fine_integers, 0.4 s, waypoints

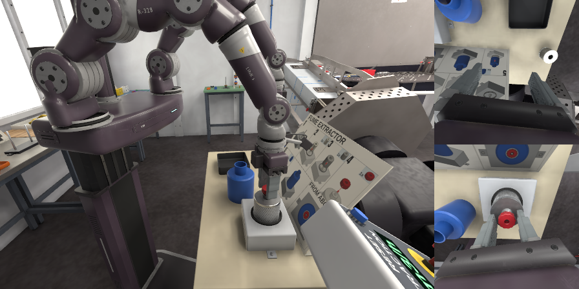R 490 -54 1002, -1 0 -100, 51 -86 0, 42. L 465 269 1095, 0 0 -100, -20 98 0, 94. Base. Camera 523 -534 1348, -31 86 -41, 95 32 -4
48974,-5426,100152,-30280,-8274,106,4163,46541,26942,109462,3087,-31241,44,9400,0,0,0

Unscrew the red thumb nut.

49012,-5429,100177,-30305,-8224,134,163,46545,26949,109458,3087,-31237,50,9400,-12,11,1
